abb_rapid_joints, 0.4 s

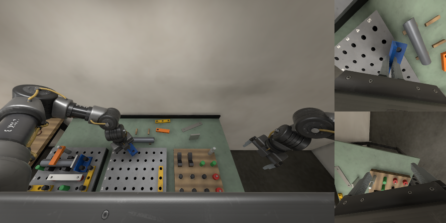R joints 96 77 -123 130 -68 -16 25, 310 -450 227, 0 0 -100, -91 -42 0, 110. L joints 80 34 -123 116 -58 -24 31, 382 250 127, 0 1 -100, 69 -72 -1, 8. Torso joints 942. Base. Head 0 51. Camera 127 1 812, 63 0 -78, 0 -100 0
T_ROB_R: MoveAbsJ [96.0,77.1,-122.7,130.0,-67.9,-15.8,24.5], vmax, fine, tool0;
T_ROB_R: g_MoveTo 110.0;
T_ROB_L: MoveAbsJ [79.8,34.0,-122.7,115.7,-58.2,-23.6,31.2], vmax, fine, tool0;
T_ROB_L: g_MoveTo 7.8;
Set_torso [941.9];
Set_base [0.0,0.0,0.0];
Set_head [0.1,51.1];

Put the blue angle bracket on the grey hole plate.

T_ROB_R: MoveAbsJ [95.9,77.2,-122.8,130.0,-67.8,-16.0,24.5], vmax, fine, tool0;
T_ROB_L: MoveAbsJ [80.0,17.6,-123.4,123.2,-63.5,-27.5,20.6], vmax, fine, tool0;
T_ROB_L: g_MoveTo 0.0;
Set_torso [942.9];
Set_base [-0.1,0.0,0.0];
